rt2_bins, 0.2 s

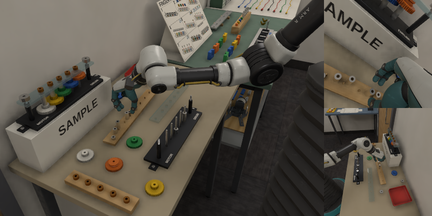R 507 -451 57, -1 0 -100, 71 -70 -1, 32, tips 14 23 124, 23 70 126, 7 70 126, -10 41 66, -21 39 59. Base. Camera 605 302 608, -23 -77 -59, -96 28 0

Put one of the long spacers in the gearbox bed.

0 128 127 123 128 128 128 170 128 128 128 128 128 128 128 128 128 128 128 128 128 128 128 128 128 128
